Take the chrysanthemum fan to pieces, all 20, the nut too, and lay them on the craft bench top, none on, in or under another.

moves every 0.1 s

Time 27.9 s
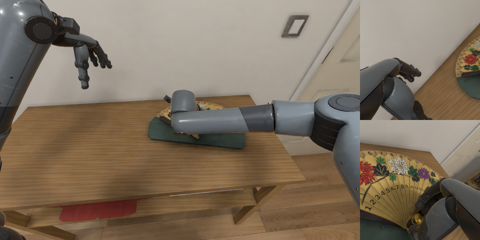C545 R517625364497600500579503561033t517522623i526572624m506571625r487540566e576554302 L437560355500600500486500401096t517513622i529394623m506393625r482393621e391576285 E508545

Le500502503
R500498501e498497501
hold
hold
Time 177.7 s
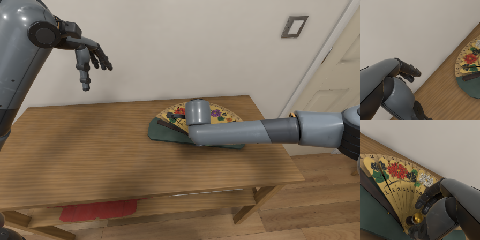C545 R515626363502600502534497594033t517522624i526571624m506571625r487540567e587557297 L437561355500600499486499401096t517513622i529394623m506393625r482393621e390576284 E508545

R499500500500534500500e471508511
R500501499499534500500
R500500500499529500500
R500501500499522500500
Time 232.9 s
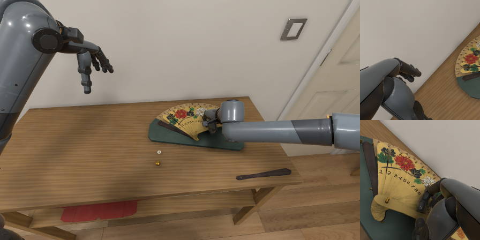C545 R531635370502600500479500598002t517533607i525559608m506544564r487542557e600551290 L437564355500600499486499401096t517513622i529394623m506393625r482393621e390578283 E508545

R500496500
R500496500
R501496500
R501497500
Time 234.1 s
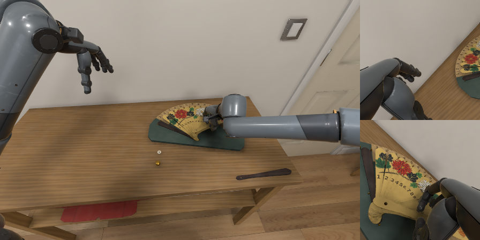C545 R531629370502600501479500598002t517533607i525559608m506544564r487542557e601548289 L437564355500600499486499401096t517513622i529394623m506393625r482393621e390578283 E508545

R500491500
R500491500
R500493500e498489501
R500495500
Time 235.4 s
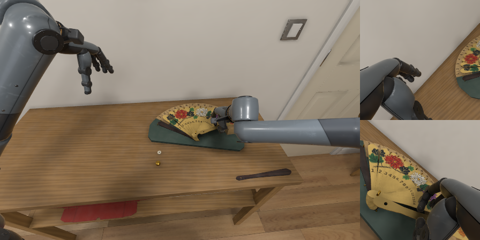C545 R540626361502600501489500599002t517533607i525559608m506544564r487542557e609544281 L437564355500600499486499401096t517513622i529394623m506393625r482393621e390578283 E508545

R534500469499512500500e522494472
R532500470499511500500
R528504473499509499500
R527509474499507499500
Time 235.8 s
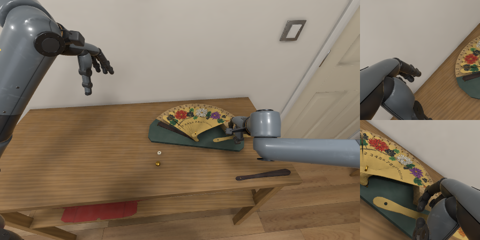C545 R554627349502600500505500600002t517533607i525559608m506544564r487542557e618544269 L437565355500600499486499401096t517513622i529394623m506393625r482393621e390578282 E508545

R526515476
R524521477500502500500
R523523478
R521523480
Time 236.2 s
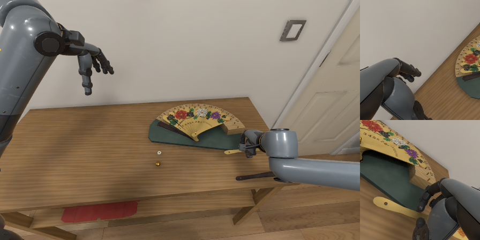C545 R565635339502600500510500600002t517533607i525559608m506544564r487542557e624546259 L437565355500600499486499401096t517513622i529394623m506393625r482393621e390578282 E508545

R519522482
R517520484
R512516488
R508514493
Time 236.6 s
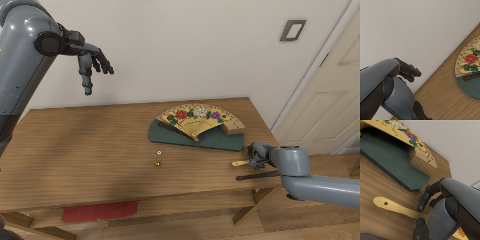C545 R572644332502600500510500600002t517533607i525559608m506544564r487542557e626548252 L437565355500600499486499401096t517513622i529394623m506393625r482393621e390578282 E508545

R504512497
R501510499e499502504
R499508500
R500507500
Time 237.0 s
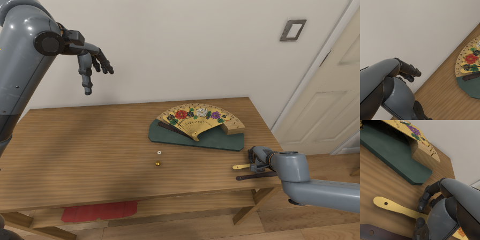C545 R573648331502600500509500600002t517533607i525559608m506544564r487542557e626549253 L437565355500600499486499401096t517513622i529394623m506393625r482393621e390578282 E508545

R501505500t503506498i500494498m500501499r500501499
R501503500
hold
hold
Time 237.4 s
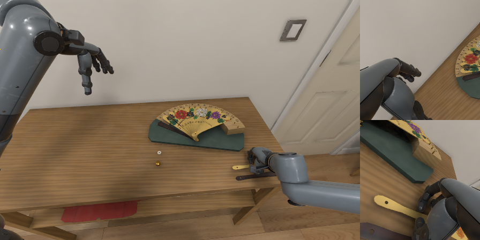C545 R574650332502600500510500600003t518533608i525558609m506545563r486543556e626550254 L437565355500600499486499401096t517513622i529394623m506393625r482393621e390578282 E508545

hold
Rt501503498i500497498
Rt499500500i500501500
Rt500499500
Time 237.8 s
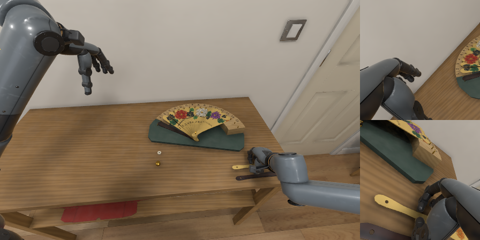C545 R574649332502600500509500600003t518533608i525558609m506545563r486543556e626550254 L437565355500600499486499401096t517513622i529394623m506393625r482393621e390578282 E508545

Rt500498500i500502500
Rt500496500i500505500m500499502r500499502
Rm500499506r500498506
Rm500498507r500498507
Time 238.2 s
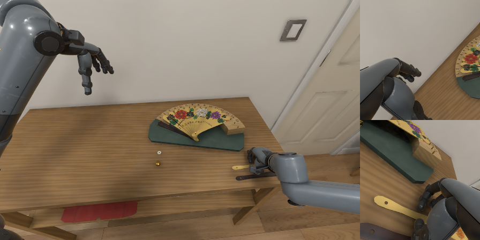C545 R574649332502600500509500600007t518530608i525563609m506544566r487542559e626550254 L437565355500600499486499401096t517513622i529394623m506393625r482393621e390578282 E508545

Rm500499507r500498506
Rm500500506r500499505
Ri500499500r500500503
Rt500501500
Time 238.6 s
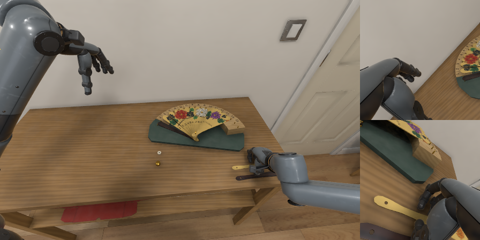C545 R574649332502600500509500600008t517529608i525563609m506543574r487540566e626550254 L437565355500600499486499401096t517513622i529394623m506393625r482393621e390578282 E508545

hold
hold
R500498500
R500496500
R499492500
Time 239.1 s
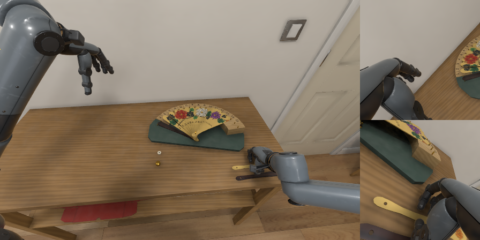C545 R573648331502600500509500600007t518530608i525563609m506543574r487540566e626550253 L437565355500600499486499401096t517513622i529394623m506393625r482393621e390578282 E508545

R498488501500499500500
R495483505500498500500
R490480510500497500500
R483479516500495500500
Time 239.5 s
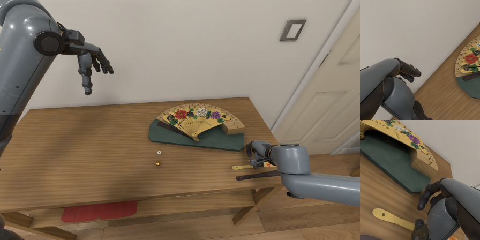C545 R570641335502600500506500600007t518530608i525563609m506543574r487540566e625547254 L437565355500600499486499401096t517513622i529394623m506393625r482393621e390578283 E508545

R478478522500493500500
R474477525500492500500
R472477526500492500500e488490526
R471480527500492500500
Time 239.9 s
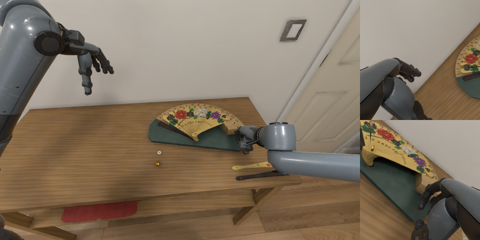C545 R558631345502600500494500600007t518530608i525563609m506543574r487540566e622544262 L437565355500600499486499401096t517513622i529394623m506393625r482393621e390578282 E508545

R471485527500491500500
R470491528500491500500
R470496529500491500500
R469501530500490500500
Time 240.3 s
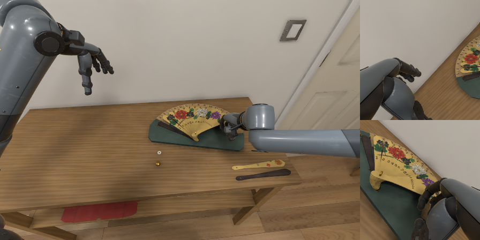C545 R545628357502600499480501598007t518530608i525563609m506543574r487540566e614543275 L437565355500600499486499401096t517513622i529394623m506393625r482393621e390578282 E508545

R470503529501490500500e476503529
R470504528501491500500
R473505526501492500500
R478507521501494501500
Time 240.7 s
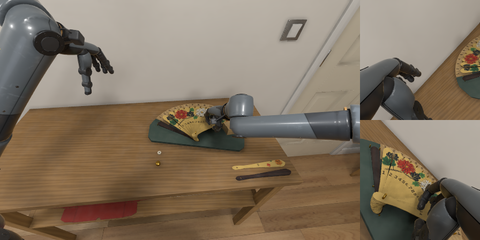C545 R533630369502600500467501594007t518530608i525563609m506543574r487540566e603544287 L437565355500600499486499401096t517513622i529394623m506393625r482393621e390578282 E508545

R486509514500496500500
R494510506500498500500
R498509502
R500508500
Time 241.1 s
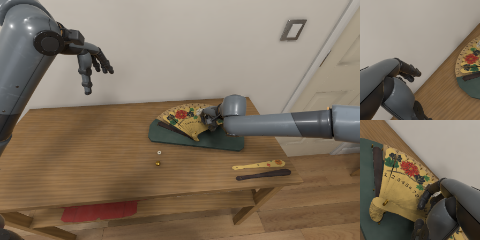C545 R530634372502600500464501593007t518530608i525563609m506543574r487540566e598548291 L437565355500600499486499401096t517513622i529394623m506393625r482393621e390578283 E508545

R500507500
R501506500
R500505500
R500503500
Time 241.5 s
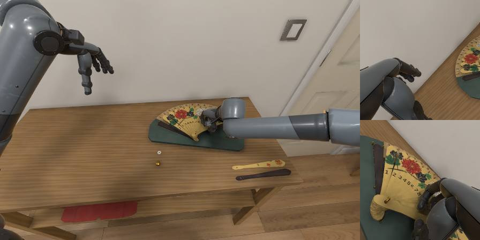C545 R530637372502600500465500593007t518530608i525563609m506543574r487540566e598550291 L437565355500600499486499401096t517513622i529394623m506393625r482393621e390578282 E508545

R500502499
Ri500501500
hold
R500501500
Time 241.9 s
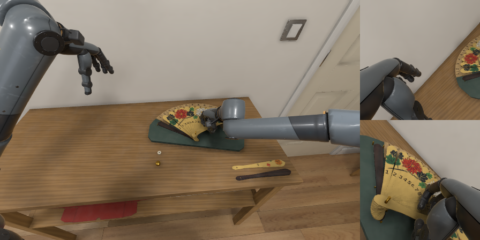C545 R530637372502600501465500593007t518530608i525563609m506543574r487540566e598550291 L437565355500600499486499401096t517513622i529394623m506393625r482393621e390578283 E508545

hold
hold
Rt500503500i500498501
Rt500504500i500496500
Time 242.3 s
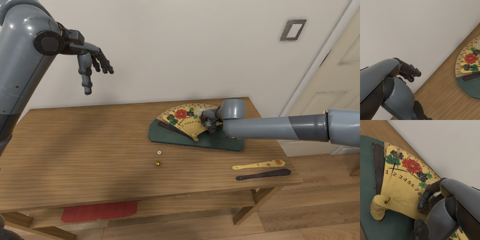C545 R530637372502600501465500593005t518531608i525562609m506543574r487540566e598550291 L437565355500600499486499401096t517513622i529394623m506393625r482393621e390578283 E508545

Rt500504500i500495500
Rt500503500i500495500
Rt500498500i500496501
Rt500500499i500499500
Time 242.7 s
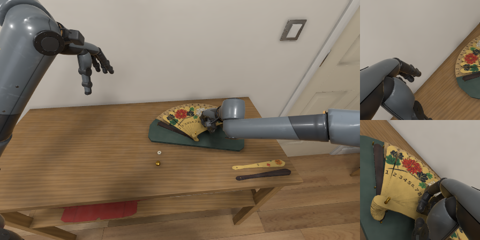C545 R530637372502600501465500593002t517532608i525557609m506543574r487540566e598550291 L437565355500600499486499401096t517513622i529394623m506393625r482393621e390578283 E508545

Rt501503498i500498498m500500498r500500498
Rt501507497i500497497m500500497r500500497
Rt501506497m500500497r500500497
Rt501507497i500495498m500500497r500500497
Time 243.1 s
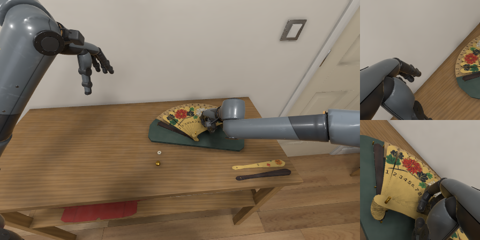C545 R530637372502600500465500593002t517532607i525558608m506544571r487540563e598550291 L437565355500600499486499401096t517513622i529394623m506393625r482393621e390578283 E508545

R501500500m500500497r500500497
R500500500m500500497r500500497
Rm500500497r500500497
hold
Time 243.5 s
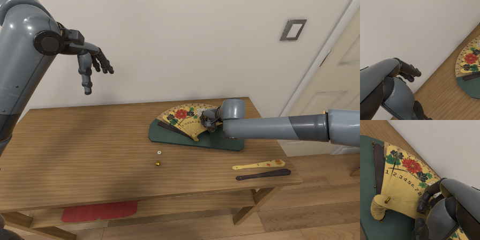C545 R530637372502600500465500594002t517533608i525558609m506544568r487540559e598550291 L437565355500600499486499401096t517513622i529394623m506393625r482393621e390578283 E508545

R500500500m500500497r500501498
R500499500
R500497500
R500495500m500501498r500501499
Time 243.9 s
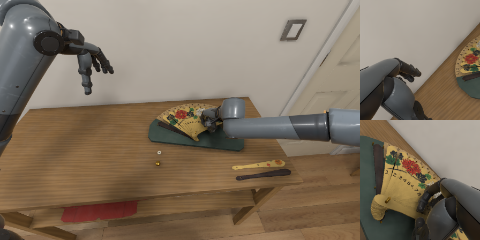C545 R530636372502600500465500593002t517533607i525558609m506544565r487541558e598550291 L437565355500600499486499401096t517513622i529394623m506393625r482393621e390578282 E508545

R500494500
R500494500
R500494500
R500494500
